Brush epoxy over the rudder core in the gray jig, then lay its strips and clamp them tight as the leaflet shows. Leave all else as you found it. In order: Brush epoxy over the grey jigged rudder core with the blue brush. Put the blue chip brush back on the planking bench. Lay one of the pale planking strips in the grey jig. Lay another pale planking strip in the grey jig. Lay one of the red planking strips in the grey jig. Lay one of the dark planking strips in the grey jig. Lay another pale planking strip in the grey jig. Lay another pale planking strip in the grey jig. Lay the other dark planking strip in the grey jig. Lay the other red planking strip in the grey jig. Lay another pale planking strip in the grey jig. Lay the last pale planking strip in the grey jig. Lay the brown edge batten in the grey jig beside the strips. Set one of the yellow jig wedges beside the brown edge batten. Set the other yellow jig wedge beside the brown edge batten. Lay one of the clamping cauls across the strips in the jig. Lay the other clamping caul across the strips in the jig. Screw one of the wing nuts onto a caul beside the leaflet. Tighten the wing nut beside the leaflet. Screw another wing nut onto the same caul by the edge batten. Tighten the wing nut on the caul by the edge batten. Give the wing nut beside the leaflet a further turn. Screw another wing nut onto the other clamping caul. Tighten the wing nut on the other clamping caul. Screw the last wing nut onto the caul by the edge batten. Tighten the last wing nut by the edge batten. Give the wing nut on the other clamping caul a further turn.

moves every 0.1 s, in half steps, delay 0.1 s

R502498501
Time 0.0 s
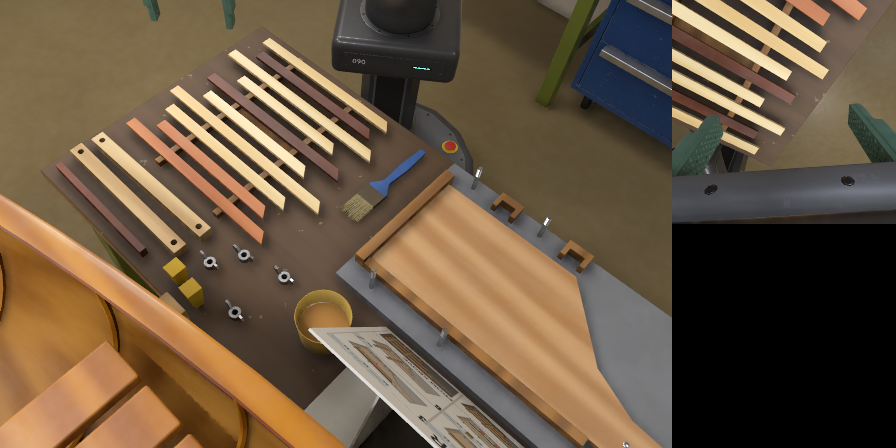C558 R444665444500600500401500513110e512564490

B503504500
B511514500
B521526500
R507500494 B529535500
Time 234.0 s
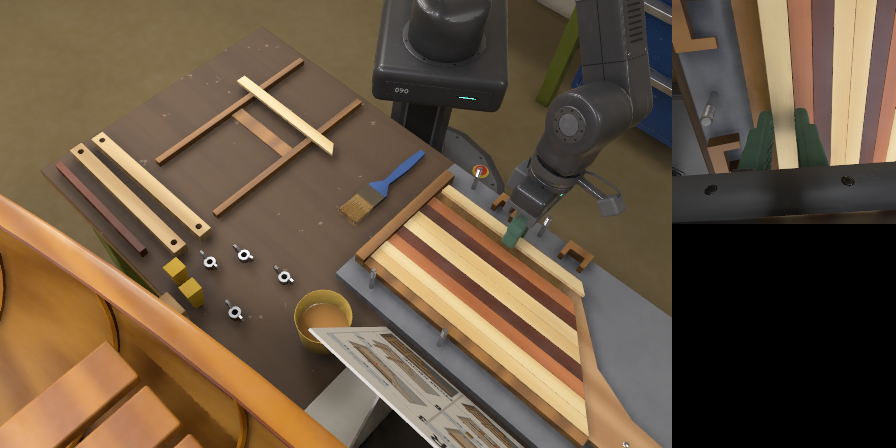C558 R568699367484597483433477429017e573572436

hold
hold
hold
hold
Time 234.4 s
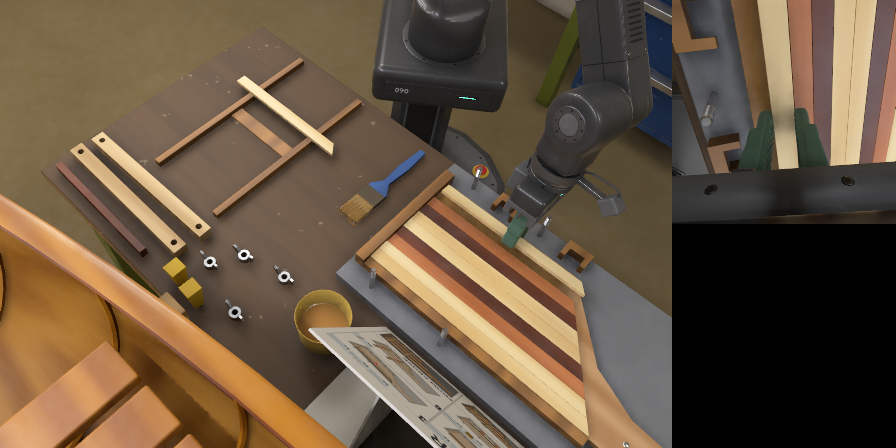C558 R568699367484597483433477429017e573572436

hold
hold
hold
hold
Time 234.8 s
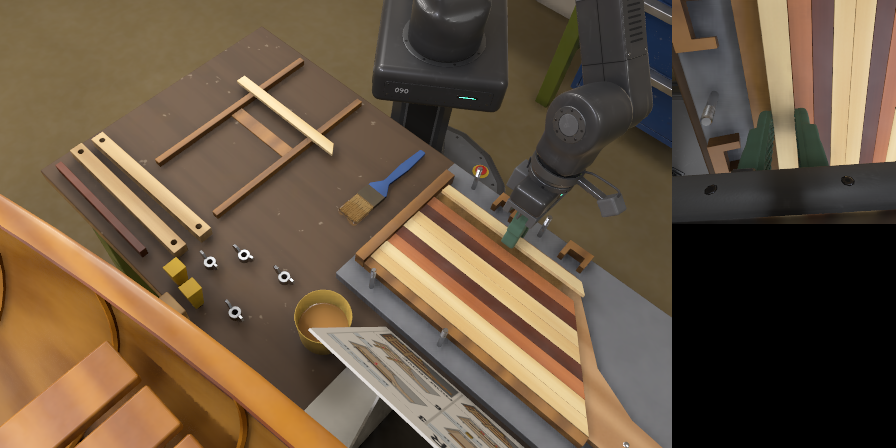C558 R568699367484597483433477429017e573572436

hold
hold
hold
hold
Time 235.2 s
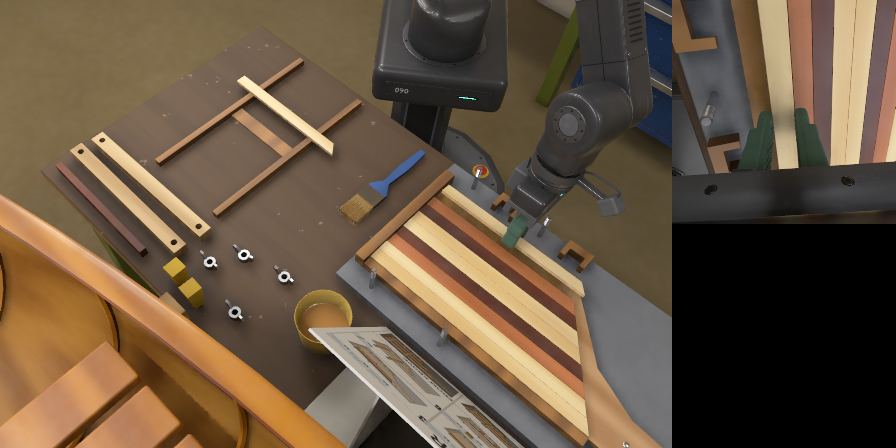C558 R568699367484597483433477429017e573572436

hold
hold
hold
hold
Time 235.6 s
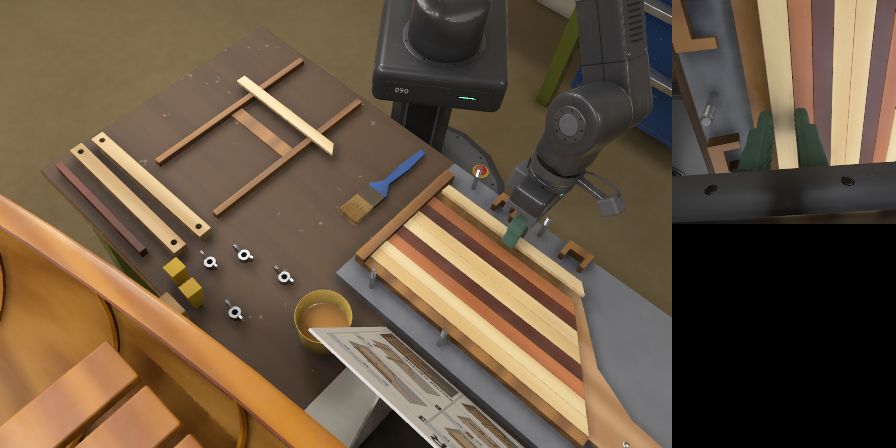C558 R568699367484597483433477429017e573572436

hold
hold
hold
hold
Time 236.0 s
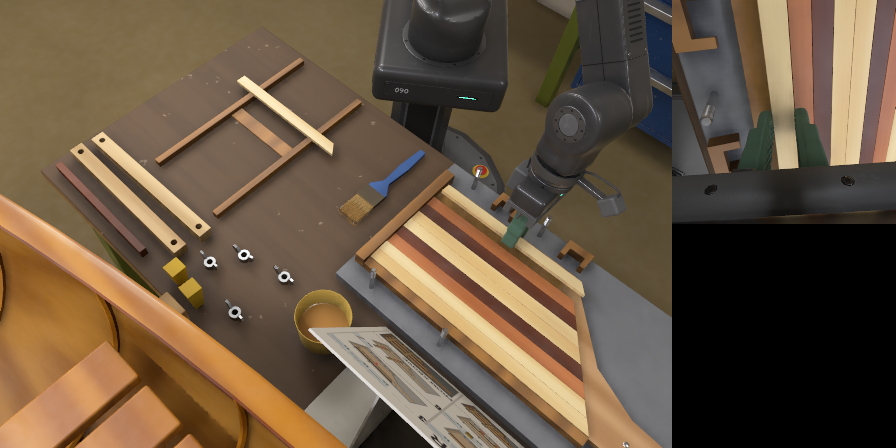C558 R568699367484597483433477429017e573572436

hold
hold
R497510505
R493520506
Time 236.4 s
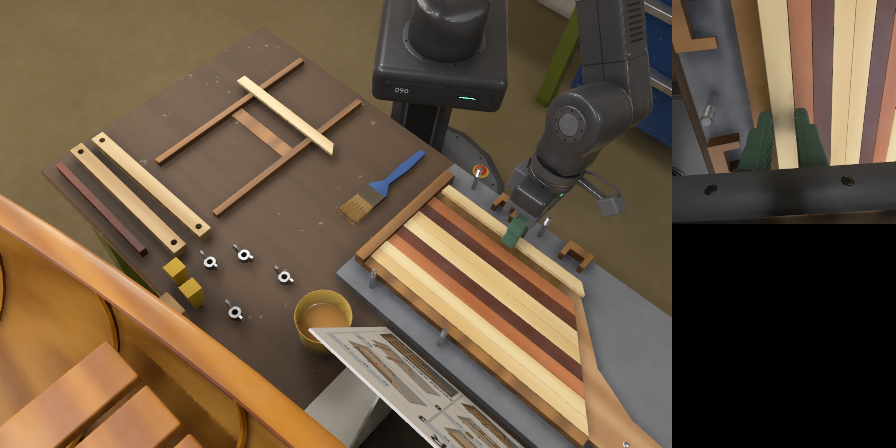C558 R568700367484597483433477429017e573573436

R491518505
R491510505501500498514
R493502506502500499506
R497498503500500500500
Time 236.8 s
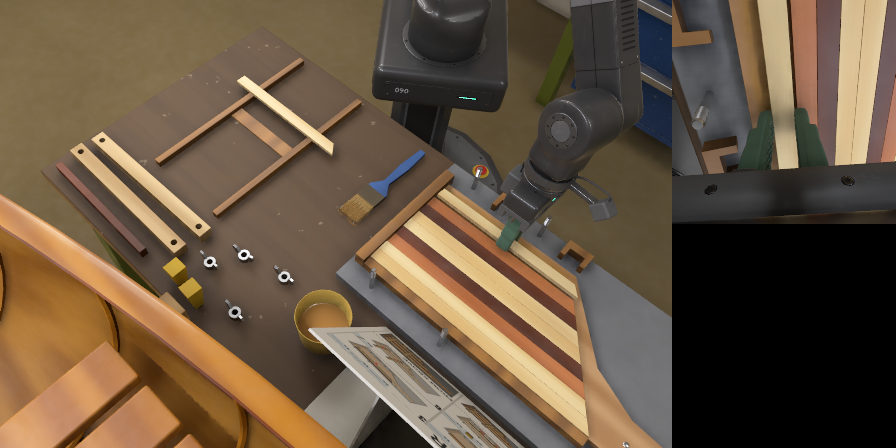C558 R566703368485598484433478429017e572574434

hold
hold
hold
hold
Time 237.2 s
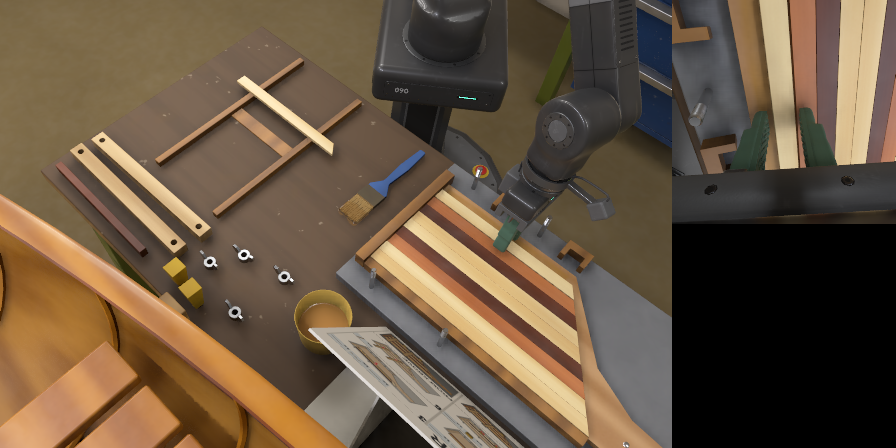C558 R566703368485598484433478429023e572574434

hold
hold
R498498501
R495500497
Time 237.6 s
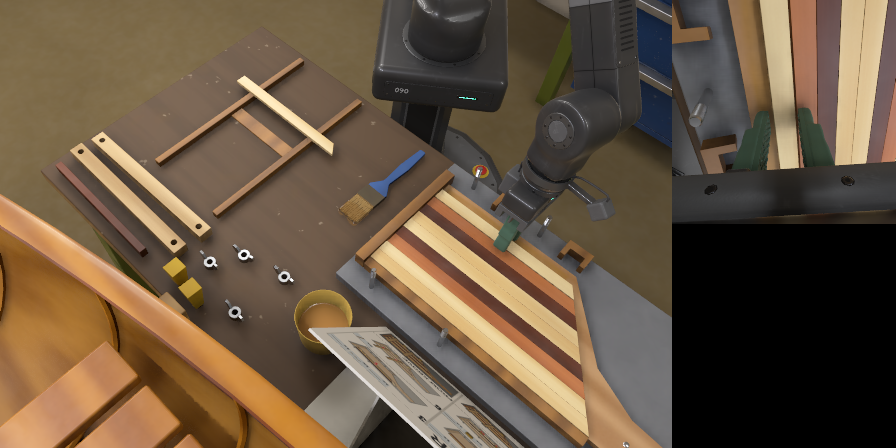C558 R566703368485598484433478429023e572574434

R493500496
R493498496
R499498502
R504496507
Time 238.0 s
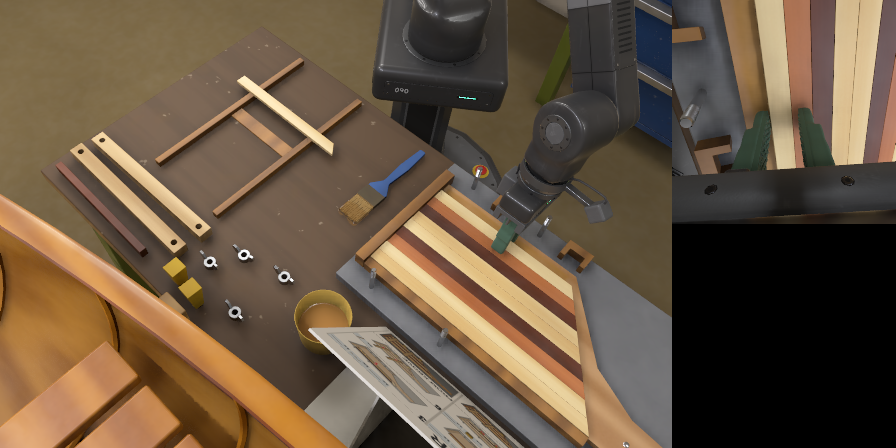C558 R565703367485598484433478429024e572574434

R501482510
R493470512
R491468511
R492476508
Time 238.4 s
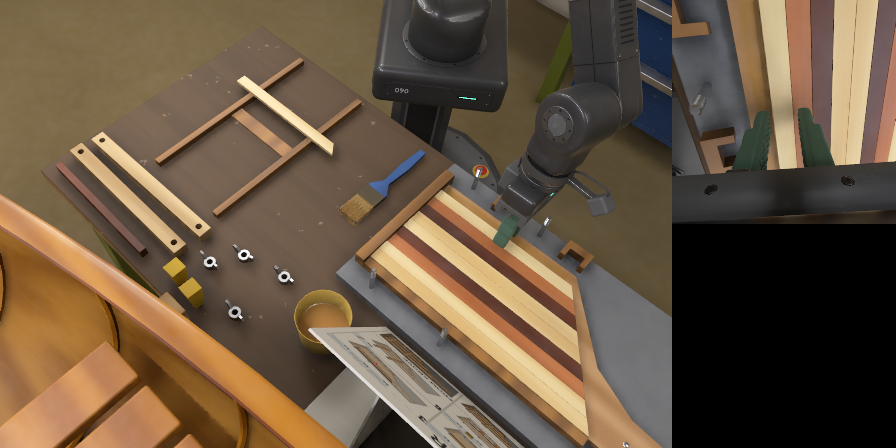C558 R565699369485598484433478429023e571571438

R495488505
hold
hold
hold
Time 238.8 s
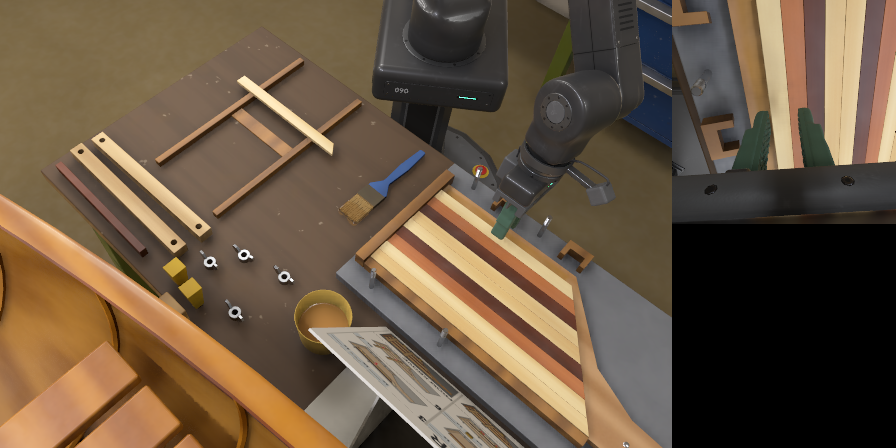C558 R564697370485598484433478429023e570570439

hold
hold
hold
hold
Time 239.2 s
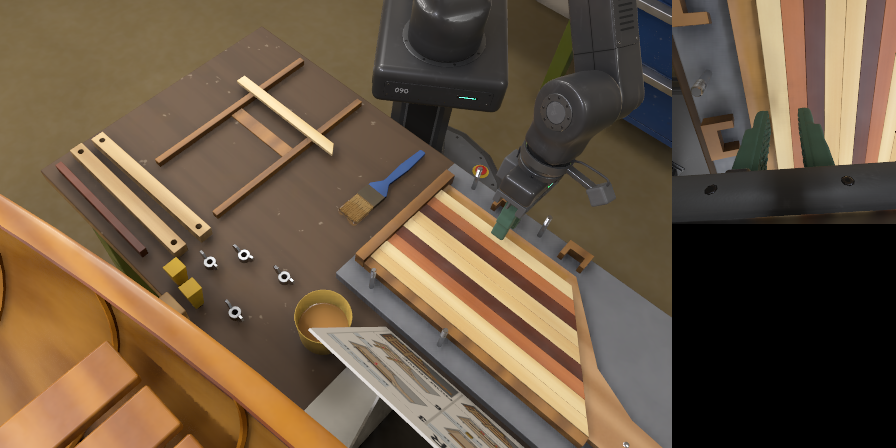C558 R564697369485598484433478429023e570570439

hold
hold
hold
hold
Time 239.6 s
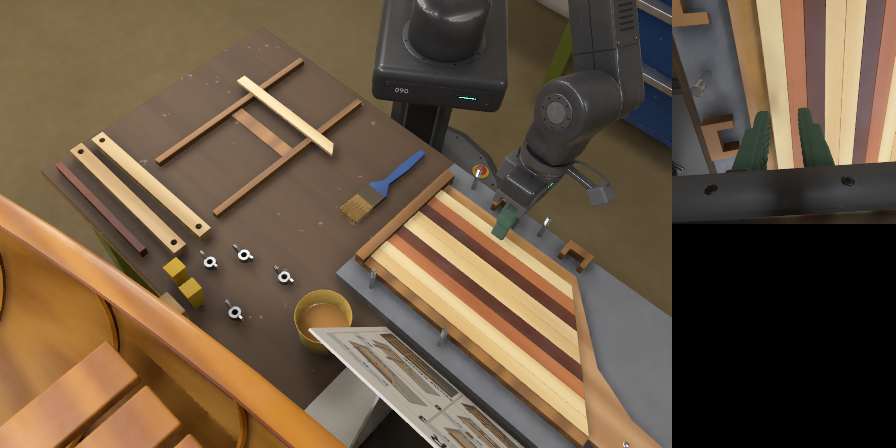C558 R564697369485598484433478429023e570570439

hold
hold
hold
hold
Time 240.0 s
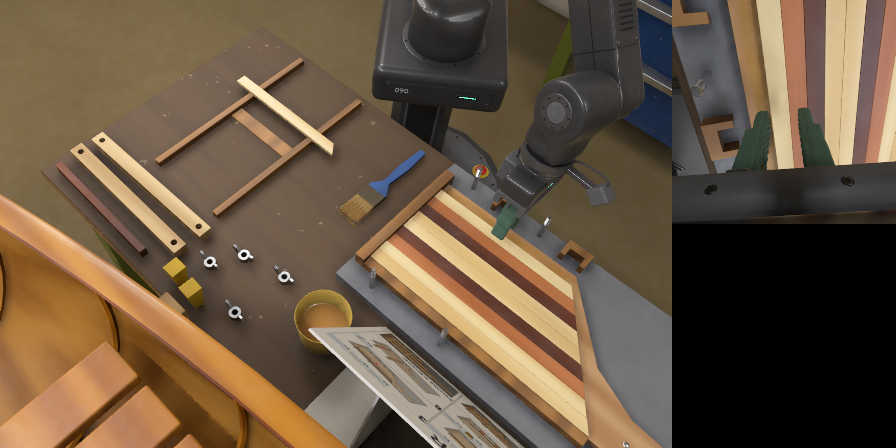C558 R564697369485598484433478429023e570570439

hold
hold
hold
hold
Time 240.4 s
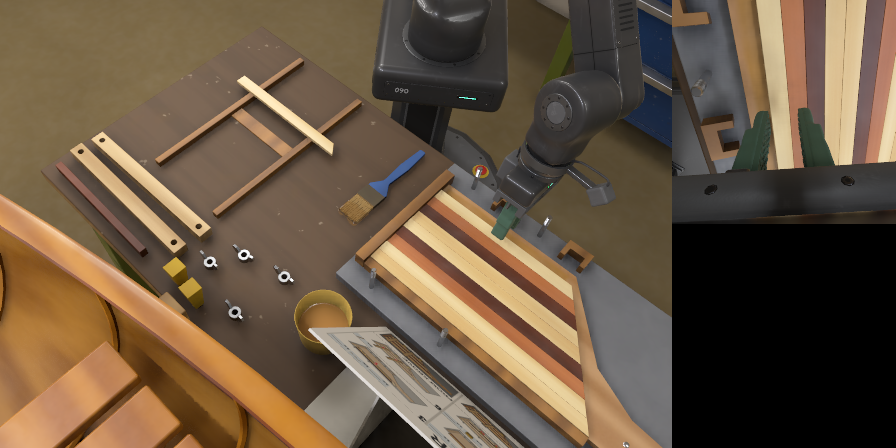C558 R564697369485598484433478429023e570570439

hold
hold
hold
hold
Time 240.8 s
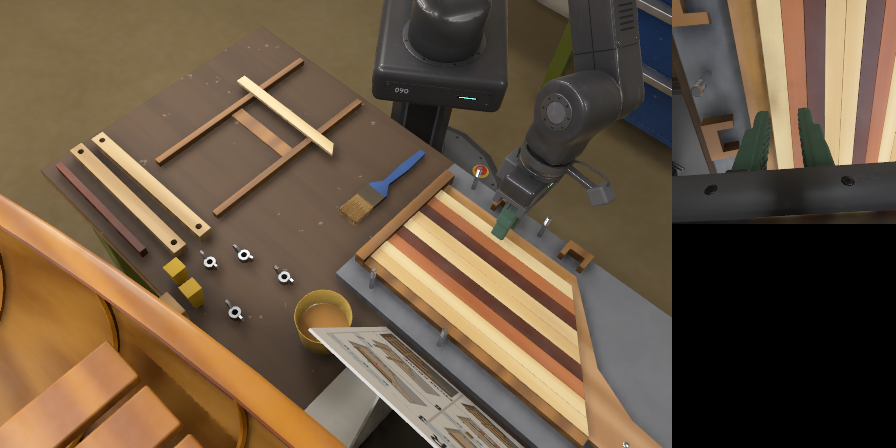C558 R564697369485598484433478429023e570570439

hold
hold
hold
hold
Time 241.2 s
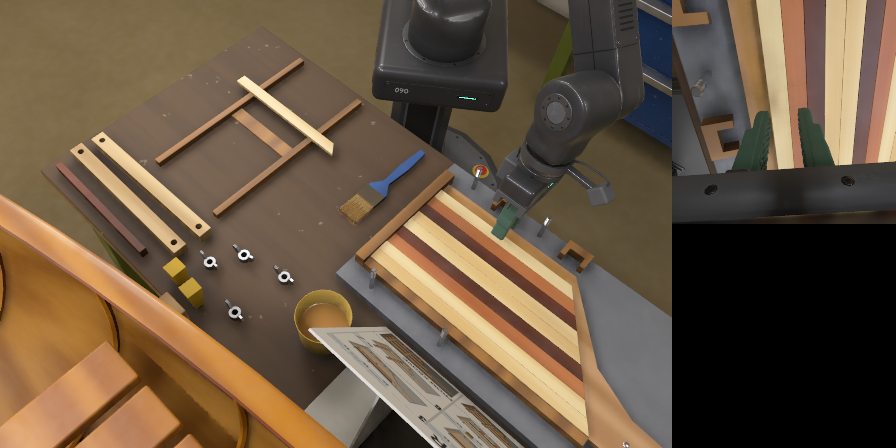C558 R564697369485598484433478429023e570570439

hold
hold
hold
hold
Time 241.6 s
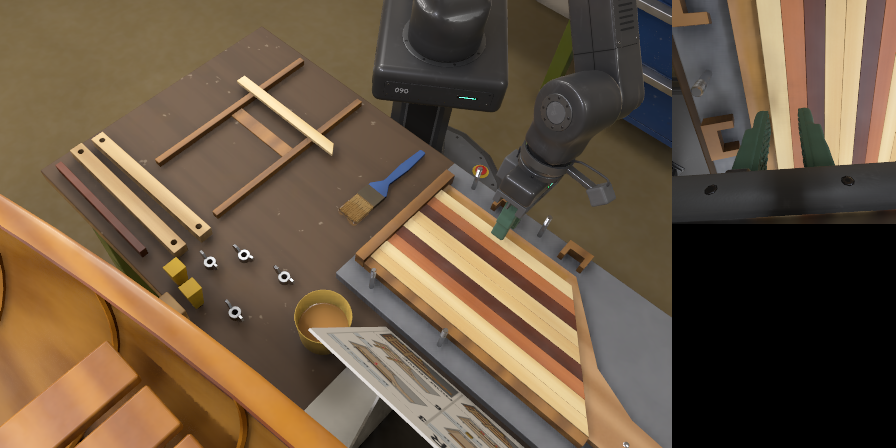C558 R564697369485598484433478429023e570570439

hold
hold
hold
hold
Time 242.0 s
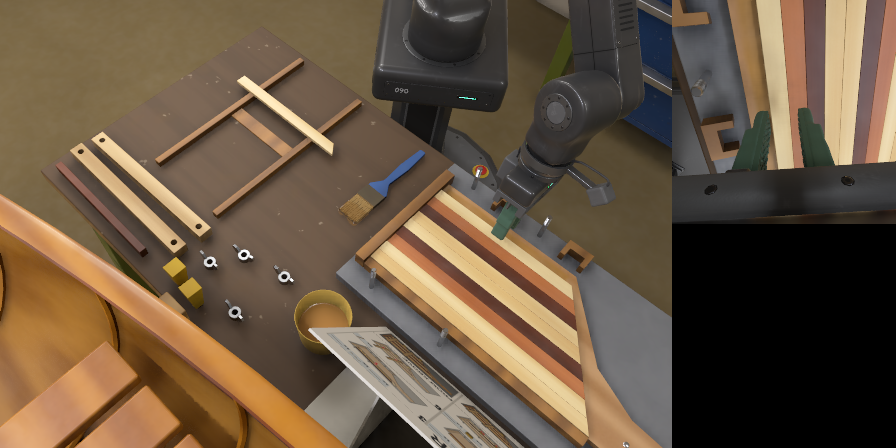C558 R564697369485598484433478429023e570570439

hold
hold
hold
hold
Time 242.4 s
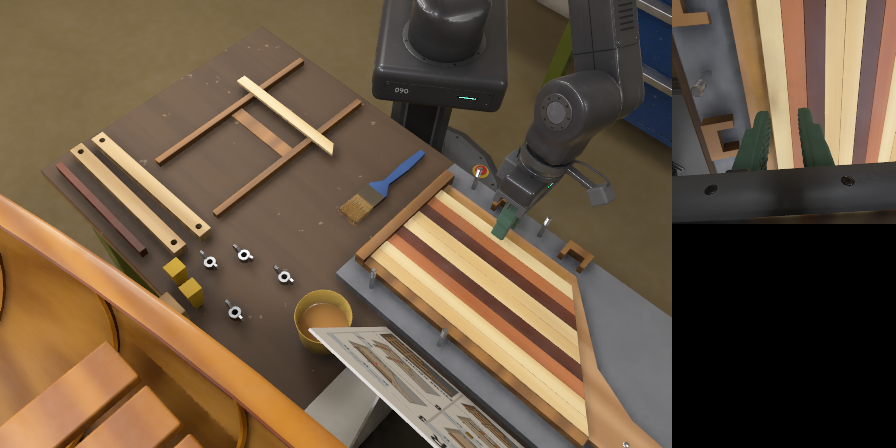C558 R564697369485598484433478429023e570570439

hold
hold
hold
hold
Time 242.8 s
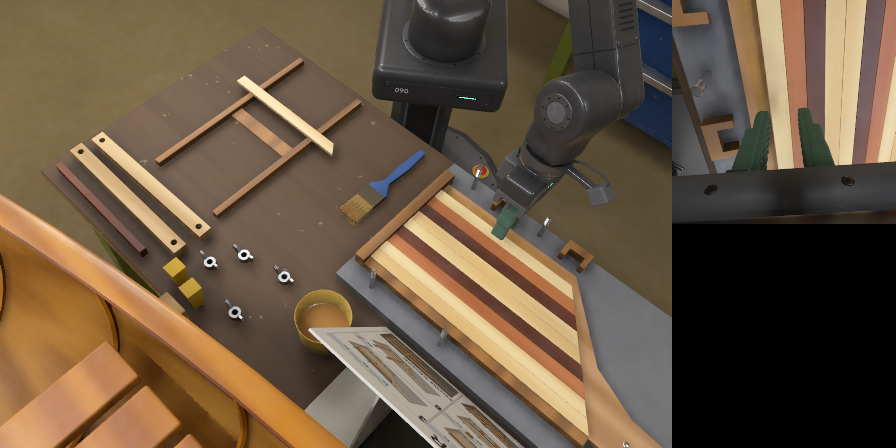C558 R564697369485598484433478429023e570570439

hold
hold
hold
hold
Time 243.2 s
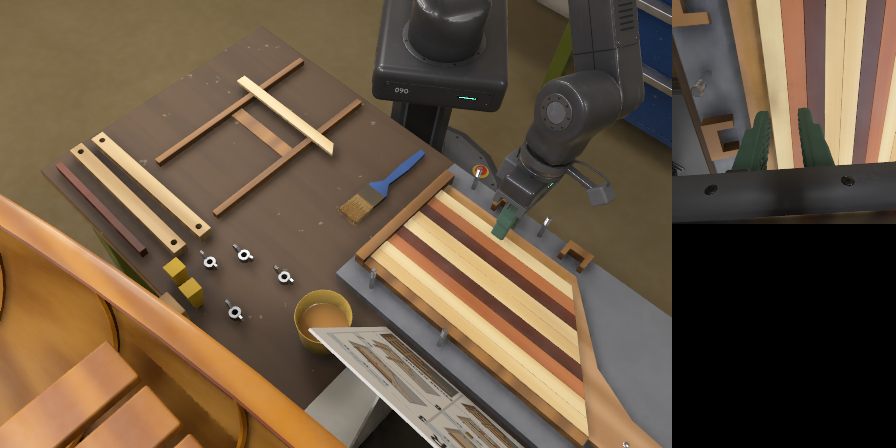C558 R564697369485598484433478429023e570570439

hold
hold
hold
R497498505
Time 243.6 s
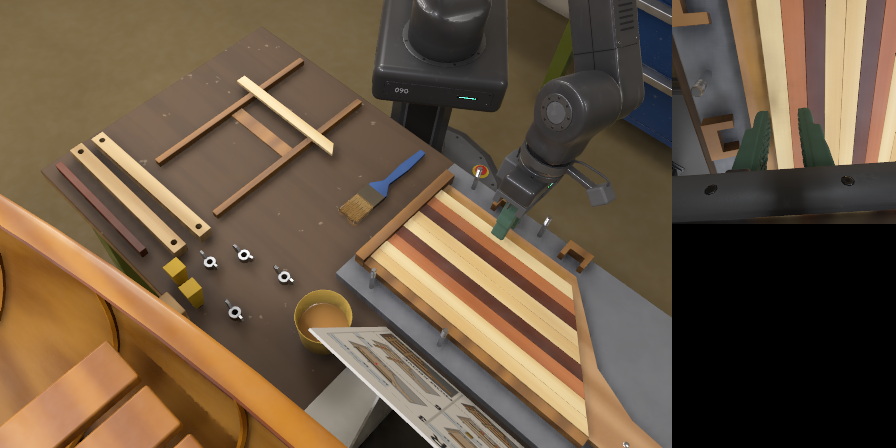C558 R564697369485598484433478429023e570570439

R478498519
R457498533500500500504
R437498549501500498500
R423498559503500497500
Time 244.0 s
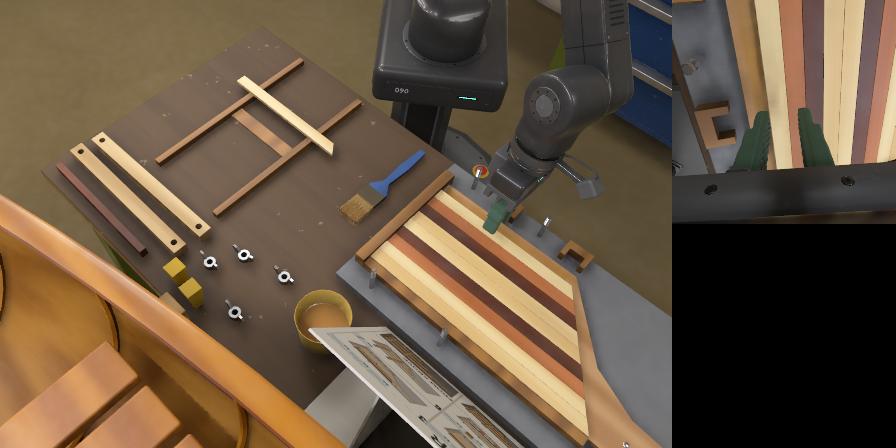C558 R558697374485598484433478429023e566568443

R416500565505500496500
R418500564505500495500
R418498564505500496500
R418498564505500496500
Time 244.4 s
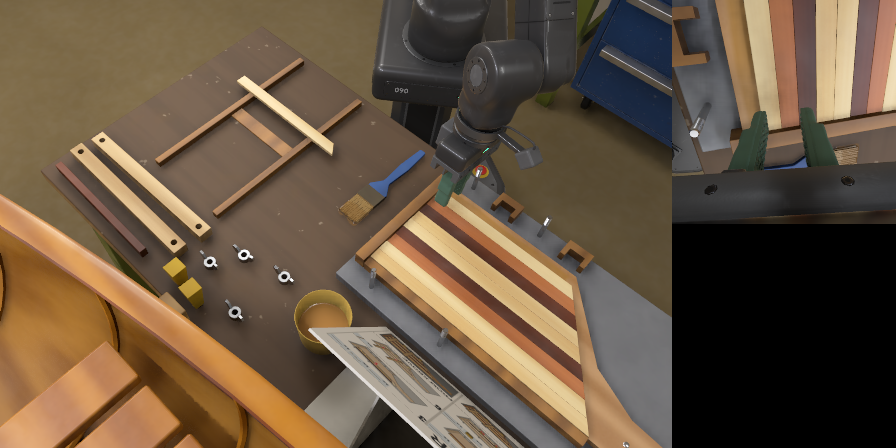C558 R540697388489599487432483428027e557564449

R420500564505502496500
R419500566505502496500
R418498564505500496500
R418500564507500496500
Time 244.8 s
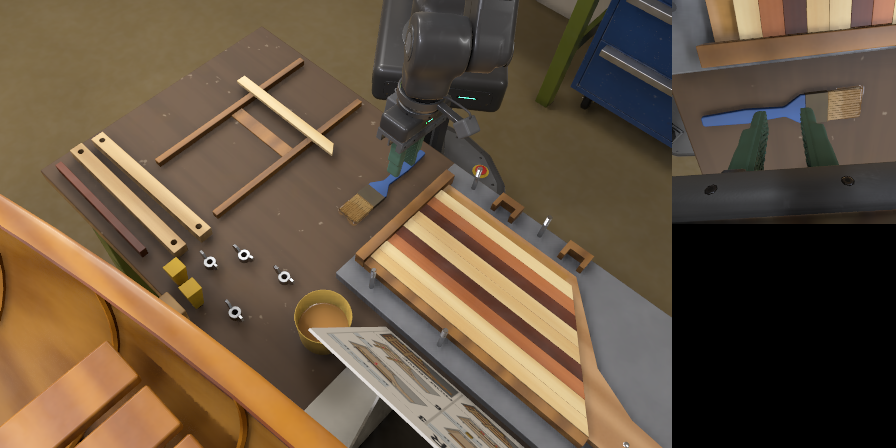C558 R522697402492599491431488428027e548562455

R420500564507500496500
R420500564505500496500
R418500564505500496500
R418500562507500496500
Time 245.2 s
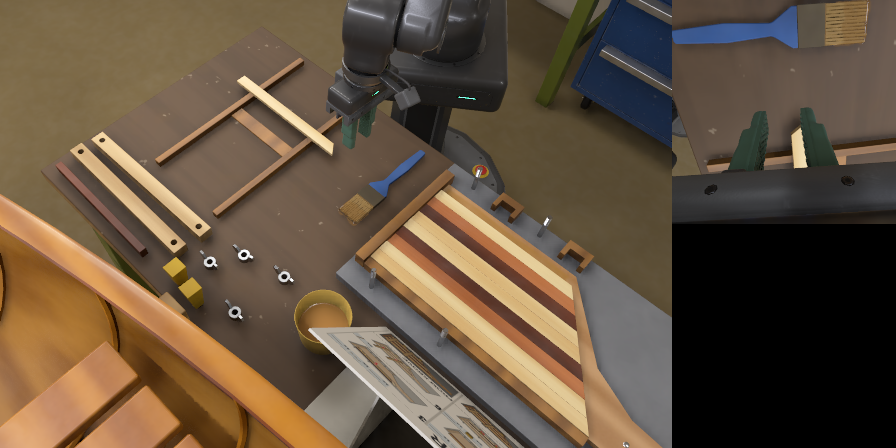C558 R505697416496600495431494428027e540562459

R420506562507500496500
R422516561505500496500
R428524555506500498500
R438528546
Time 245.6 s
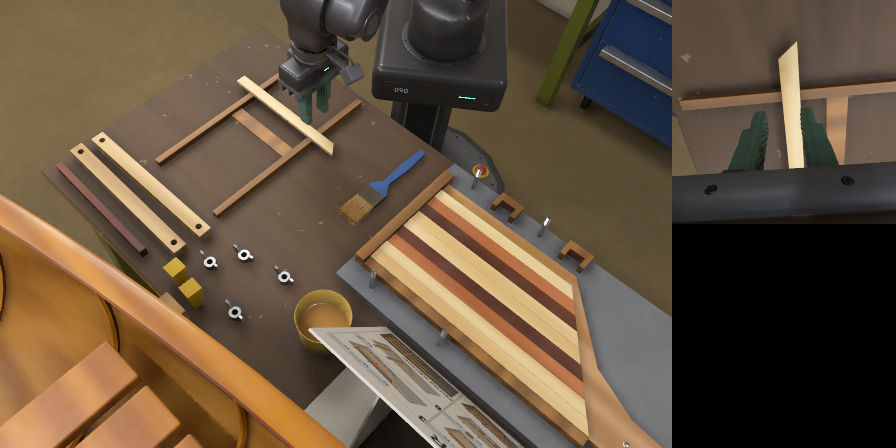C558 R487699429500600498431499428027e529564458

R455526533
R472518520
R488508510
hold
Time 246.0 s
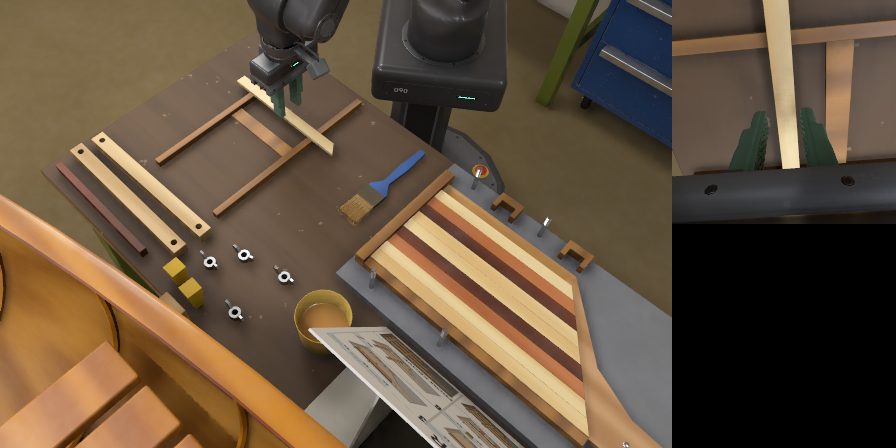C558 R479704435500600500431500428027e522567457

hold
R502500499
hold
hold
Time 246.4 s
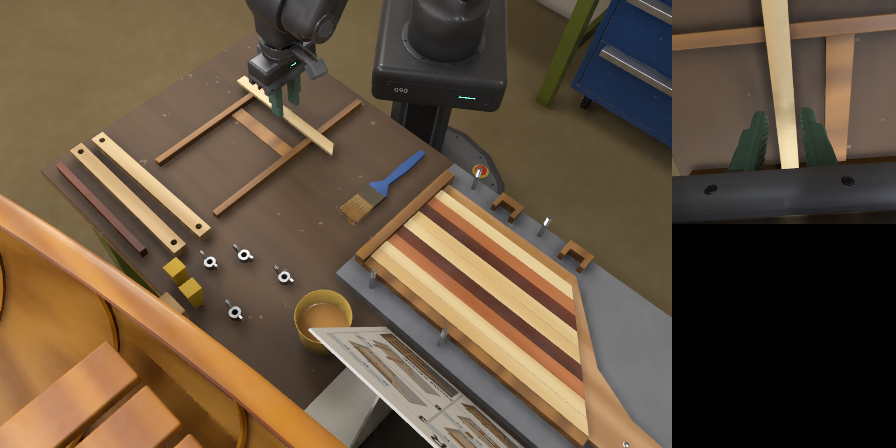C558 R479704436500600500431500427027e522567457

R502500499
R504500499
hold
hold
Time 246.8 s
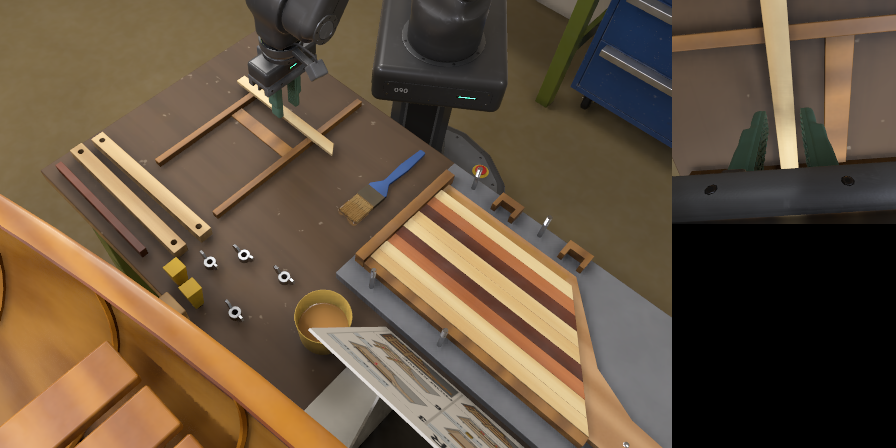C558 R479705435500600500431500428027e522567456

hold
hold
hold
hold
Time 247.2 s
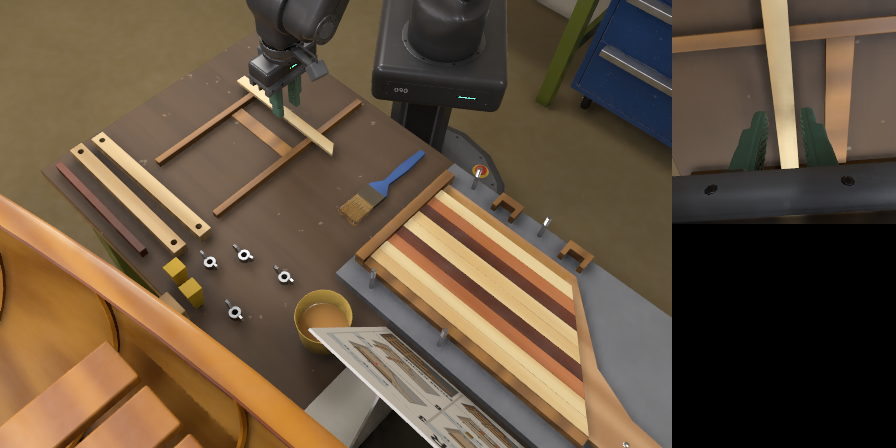C558 R479705435500600500431500428027e522567457

hold
hold
hold
hold
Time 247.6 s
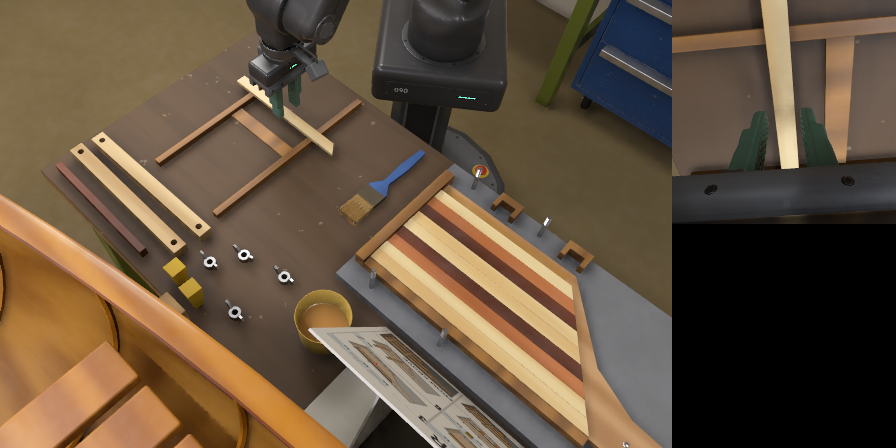C558 R479705435500600500431500428027e522567457

hold
hold
hold
hold
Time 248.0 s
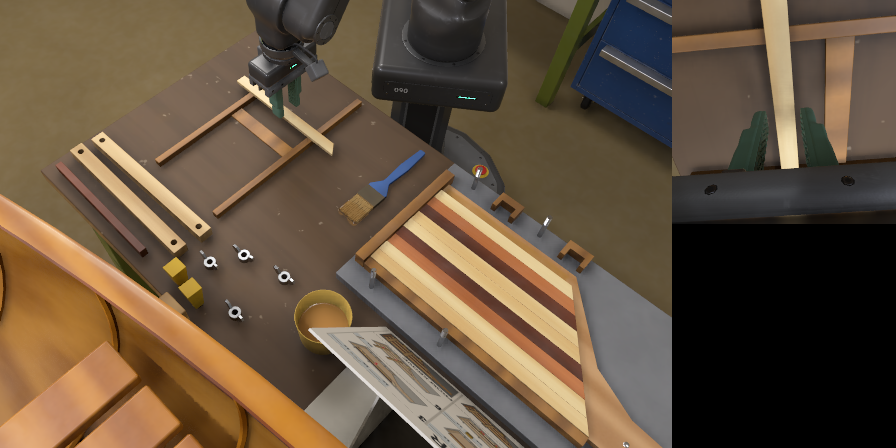C558 R479705435500600500431500428027e522567456

hold
hold
hold
hold
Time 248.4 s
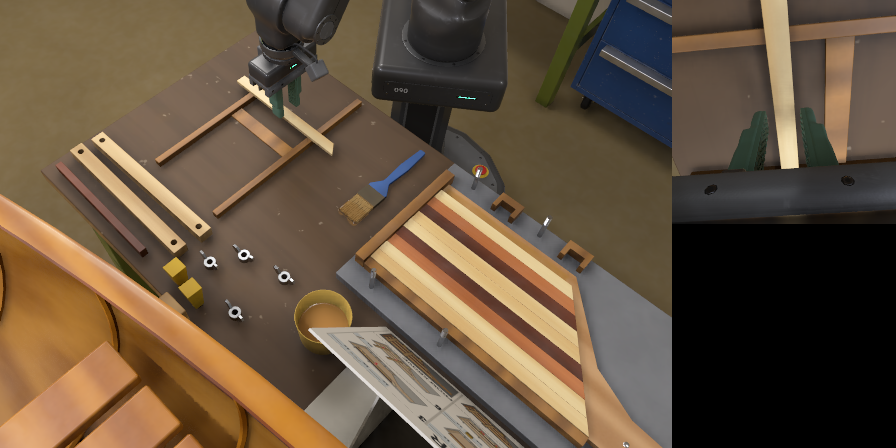C558 R479705435500600500431500428027e522567456

hold
hold
hold
hold
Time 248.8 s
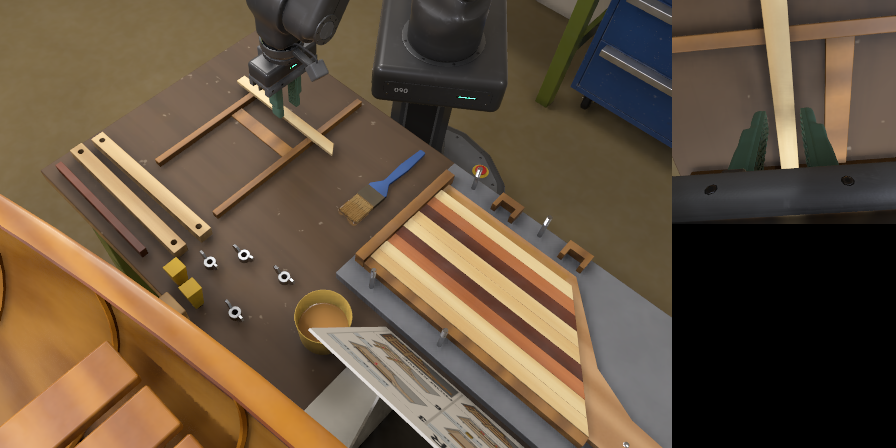C558 R479705435500600500431500428027e522567456

hold
hold
hold
hold
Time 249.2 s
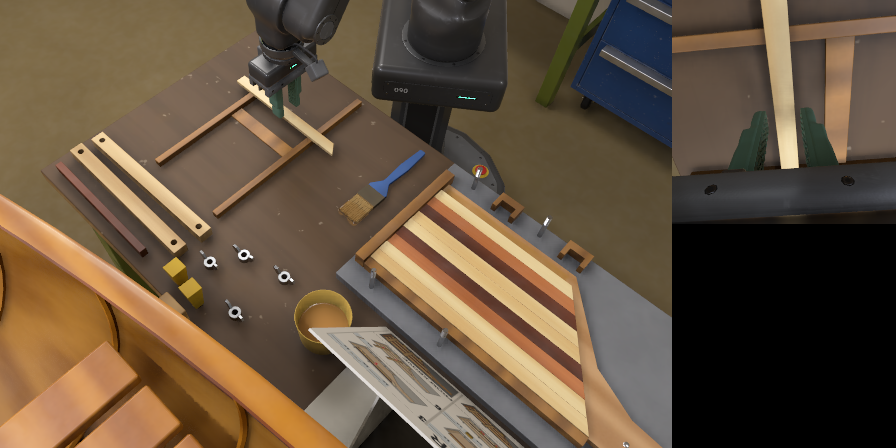C558 R479705435500600500431500428027e522567456

hold
hold
hold
hold
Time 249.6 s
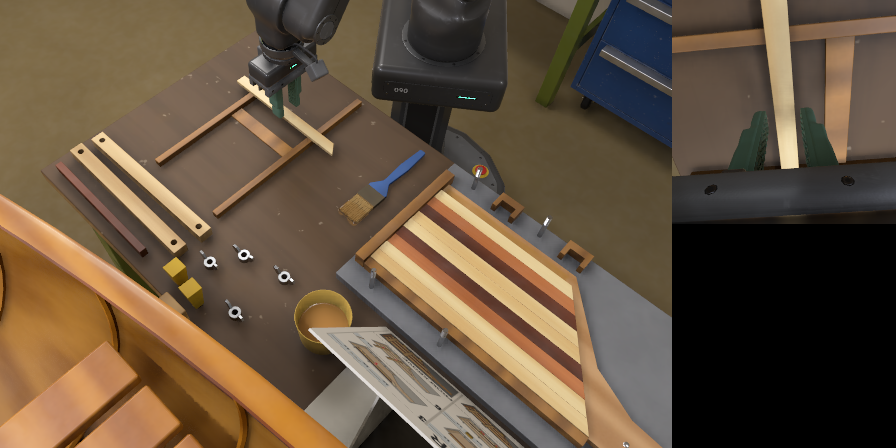C558 R479705435500600500431500428027e522567456

hold
hold
hold
hold
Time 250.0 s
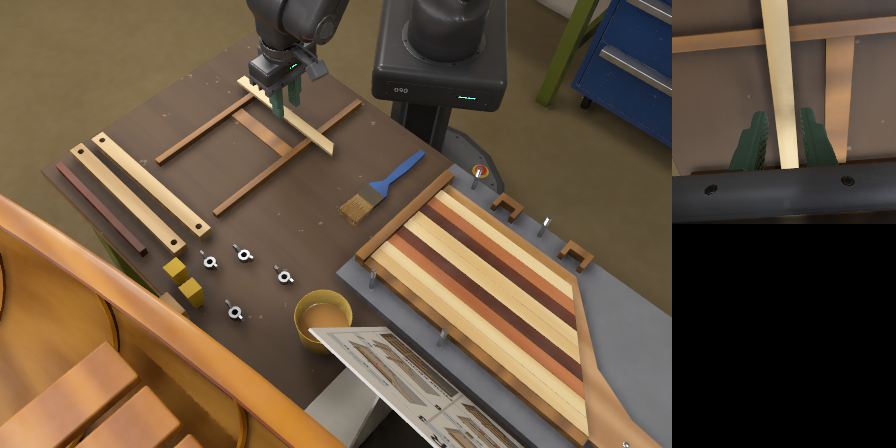C558 R479705435500600500431500428027e522567456

hold
hold
hold
hold
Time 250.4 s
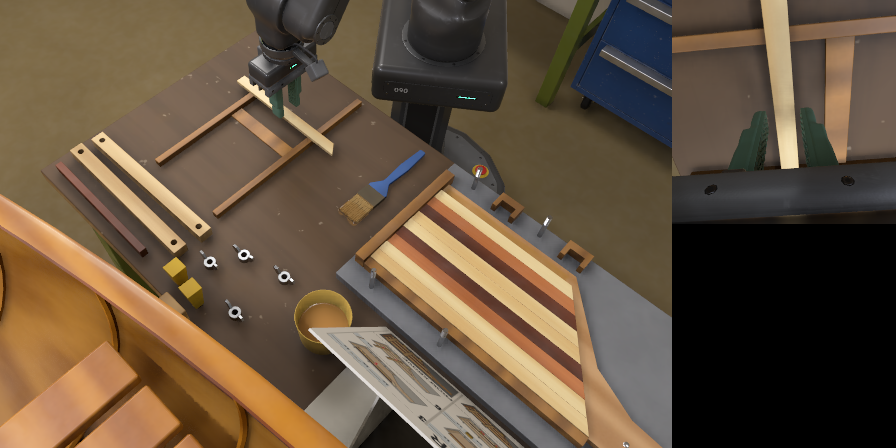C558 R479705435500600500431500428027e522567456

hold
hold
hold
hold
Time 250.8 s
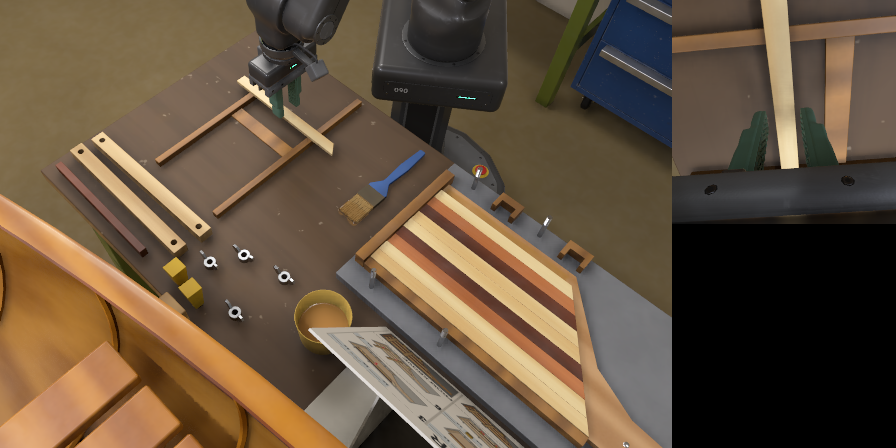C558 R479705435500600500431500428027e522567456

hold
hold
hold
hold
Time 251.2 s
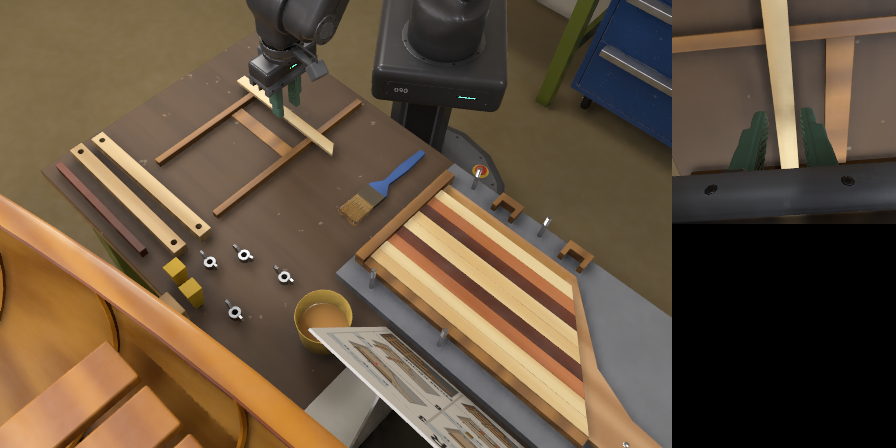C558 R479705435500600500431500428027e522567456

hold
hold
hold
hold
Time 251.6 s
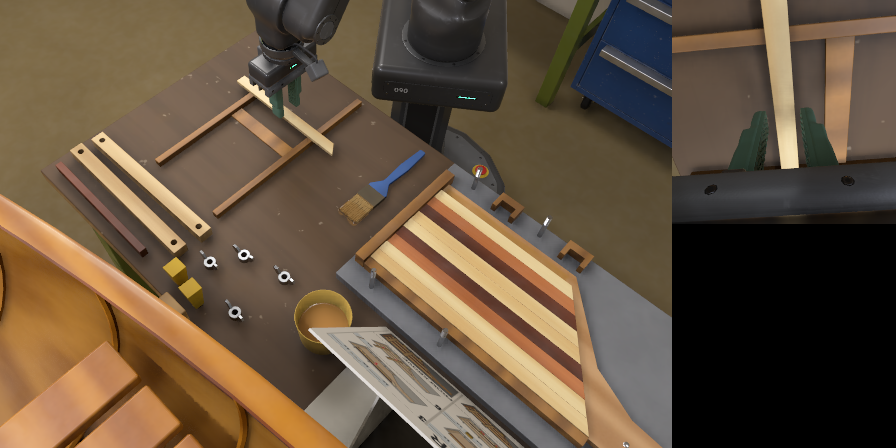C558 R479705435500600500431500428027e522567456

hold
hold
hold
hold
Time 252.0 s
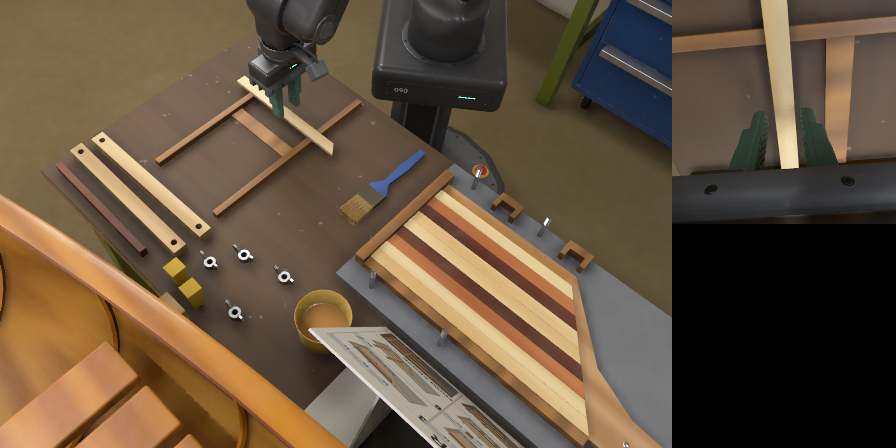C558 R479705435500600500431500428027e522567456

hold
hold
hold
R502500501
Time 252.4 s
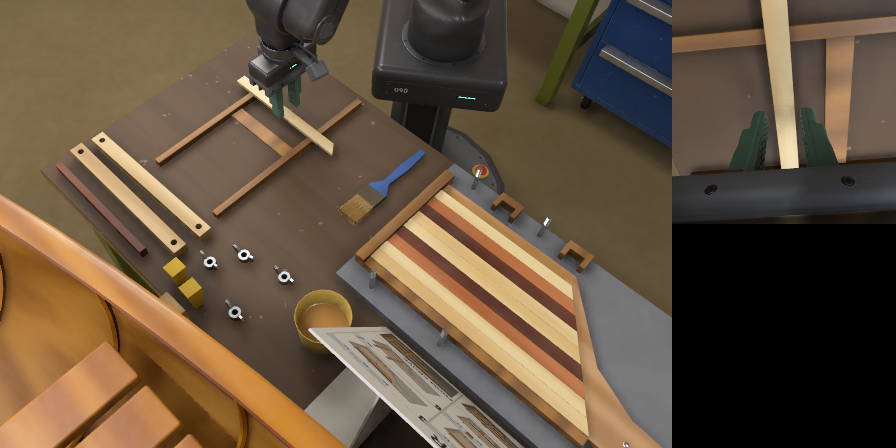C558 R479705435500600500431500428027e522567456

R502508499
R500516500
R500516500
R502514499
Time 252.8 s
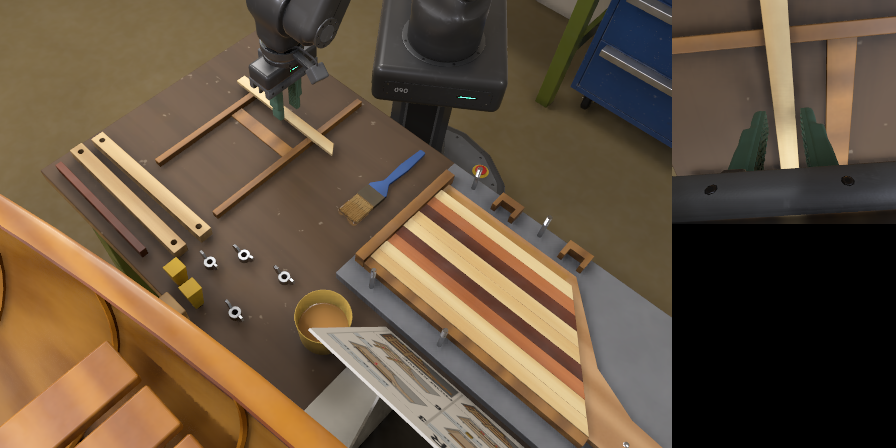C558 R479707435500600500431500428027e521568455

hold
hold
R501498502500500500500
R501500502500500500472
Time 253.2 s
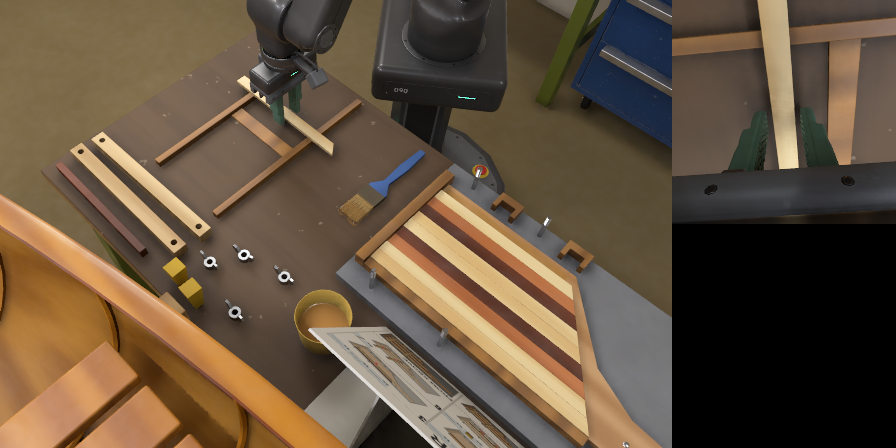C558 R479708435500600500431500428027e520569454

hold
R502498499
hold
hold
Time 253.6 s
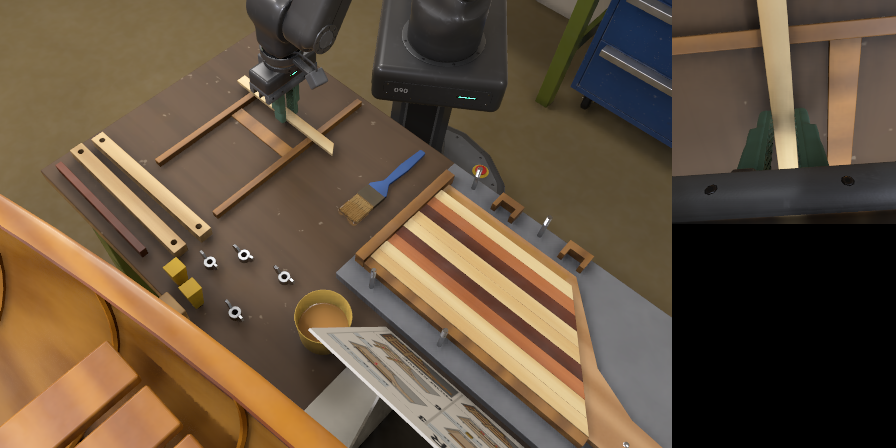C558 R479708435500600500431500428017e520569454

hold
hold
hold
hold
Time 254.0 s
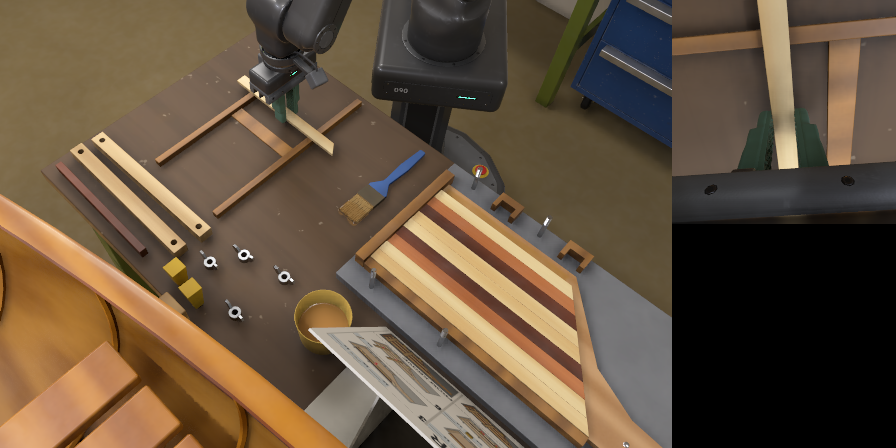C558 R479708435500600500431500428017e520569454

hold
hold
hold
hold
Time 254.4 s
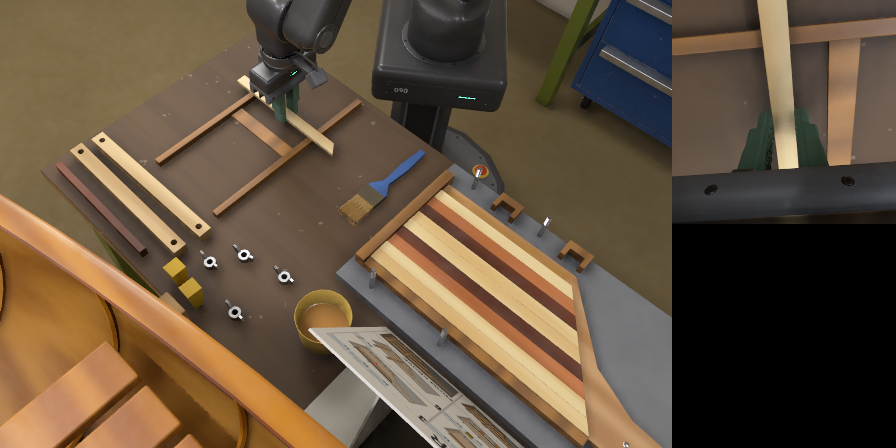C558 R479708435500600500431500428017e520569454

hold
hold
hold
hold
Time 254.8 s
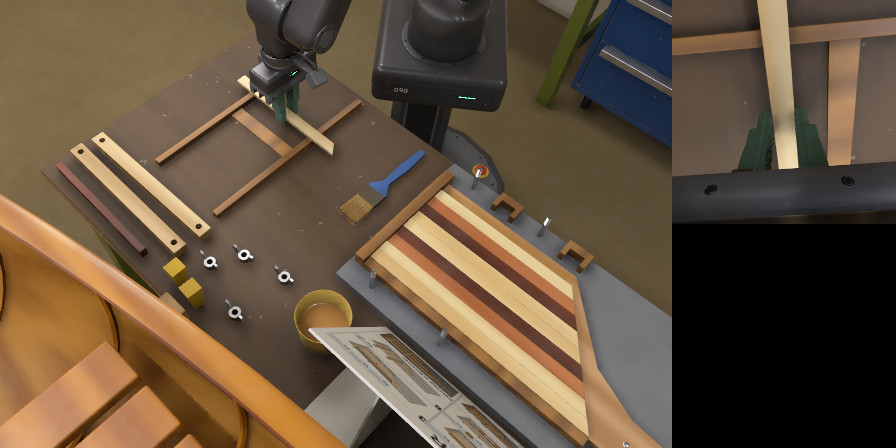C558 R479708435500600500431500428017e520569454

hold
hold
hold
hold
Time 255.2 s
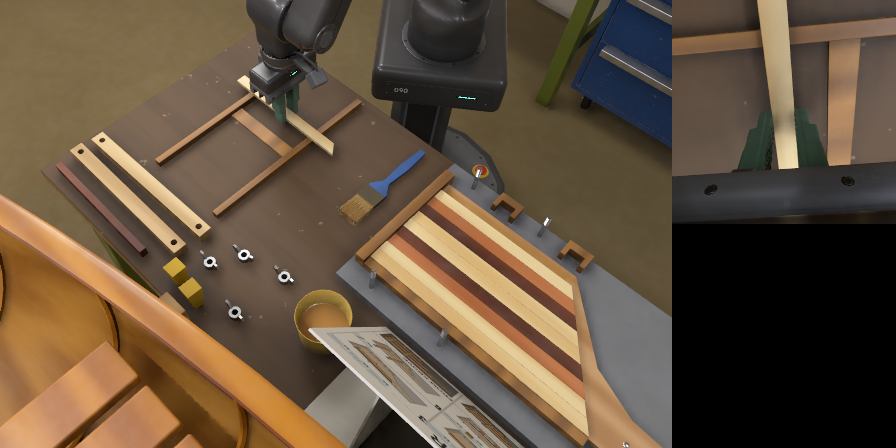C558 R479708435500600500431500428017e520569454

R514476492
R528452482
R552440469498500501500
R571442455497500503500
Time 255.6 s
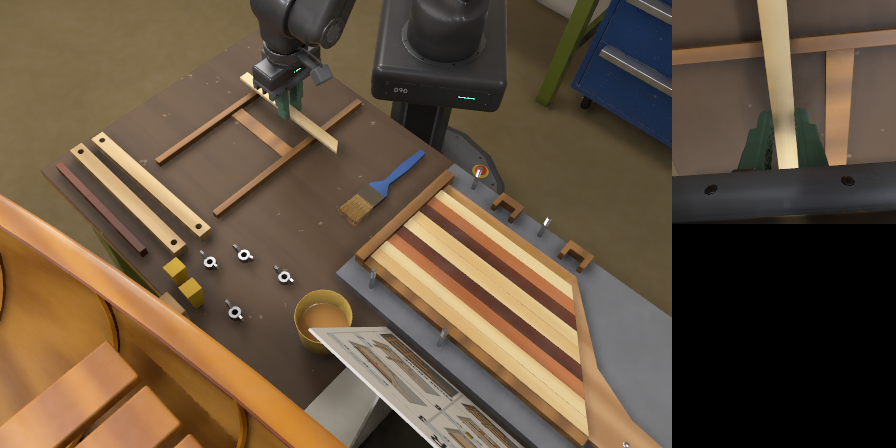C558 R483702432500600500431500428017e529564458

R584460445495500504500
R589482440495500504500
R590494435495500504500
R592498435495500504500
